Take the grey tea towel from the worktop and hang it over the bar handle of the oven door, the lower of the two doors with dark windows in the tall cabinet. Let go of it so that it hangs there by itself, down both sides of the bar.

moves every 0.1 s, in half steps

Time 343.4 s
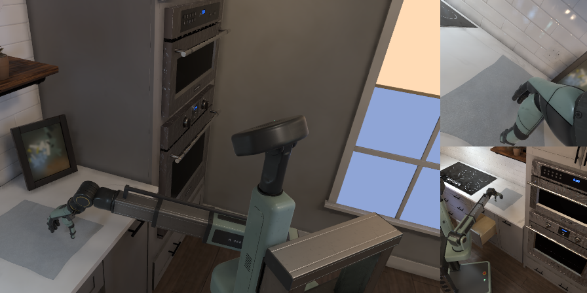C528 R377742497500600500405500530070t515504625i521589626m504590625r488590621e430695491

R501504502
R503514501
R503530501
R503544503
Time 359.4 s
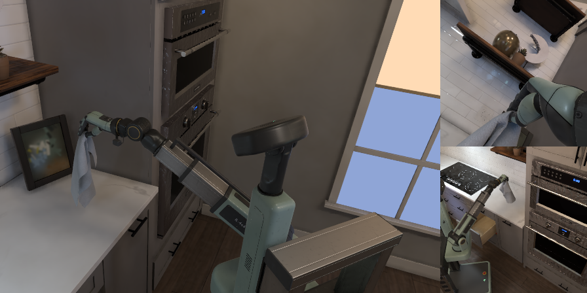C528 R389655535432570520433429519000t515539625i522549625m504547626r488547622e465651517

R580492549501500508500
R599490559502500510500
R613490569502500510500
R621488572504500511500
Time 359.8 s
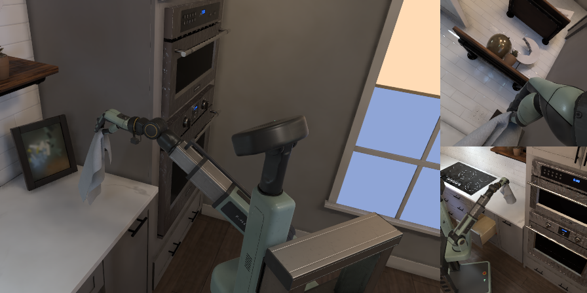C528 R404654543428567521436425519000t515539625i522549625m504547626r488547622e478653523

R625488573504500511500
R628488574504500511500
R628490574502500512500
R629488576502500512500
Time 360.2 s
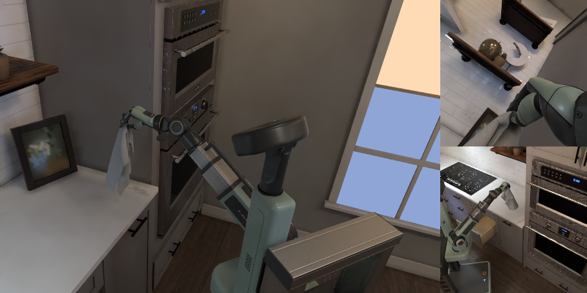C528 R424652555424562522441421517000t515539625i522549625m505547626r488547622e497656532

R627488576502502512500
R627488576504502511500
R625488577504500511500
R623488578504500511500
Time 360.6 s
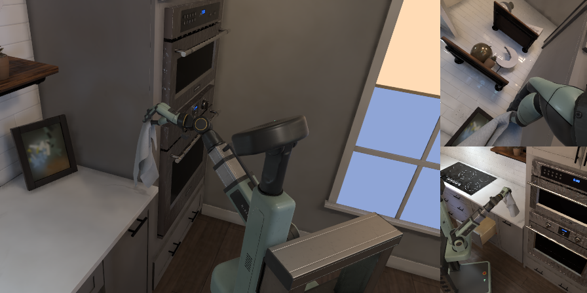C528 R444650567420556523446417515000t515539625i522549625m505547626r488547622e515658540

R619488584502500512500
R615488590502500512500
R607488599502502512500
R602488607504502511500
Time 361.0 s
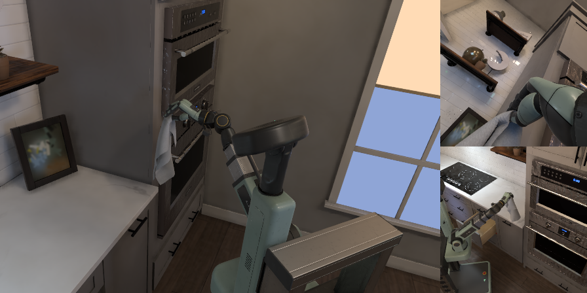C528 R463648580417550523452413514000t515539625i522549625m505547626r488547622e531660551

R594488614504506511500
R585488620504510509500
R576488623503512507500
R567488629503514507500
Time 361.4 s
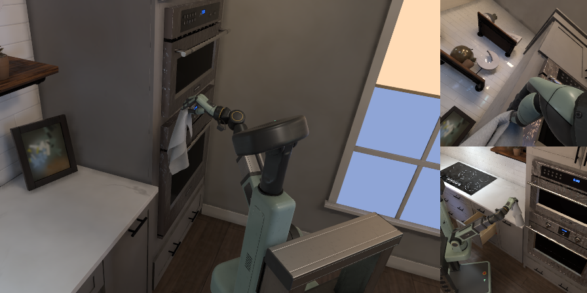C528 R478645599415545528458411514000t515539625i522549625m505547626r488547622e541661565

R560490633502514506500
R553488636502514506500
R549488637504514505500
R547488636505512507500
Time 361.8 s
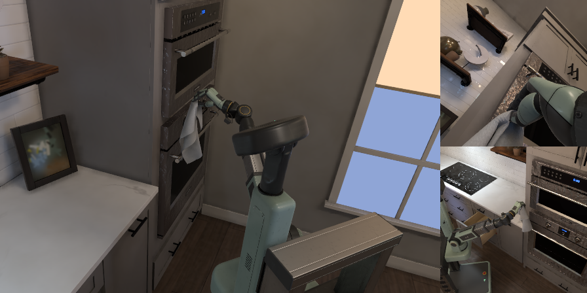C528 R487643621416541535462409515000t515539625i522549625m505547626r488547622e547660581

R547488636505512507500
R547488636503512507500
R547488638502514506500
R547488638502514506500
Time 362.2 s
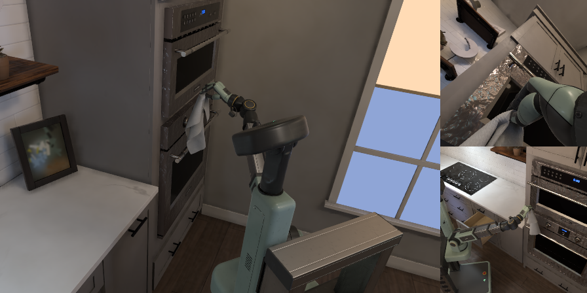C528 R495641643417537541466407516000t515539625i522549625m505547626r488547622e552659599

R547488636503514507500
R547488636503512507500
R547488636503512507500
R545488637504512505500
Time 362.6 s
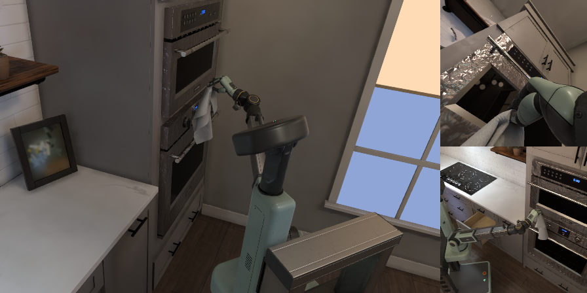C528 R502639665418534547471406516000t515539625i522549625m505547626r488547622e557658618

R541490632505514507500
R532490627505514507500
R524490615503514507500
R513492604502512506500
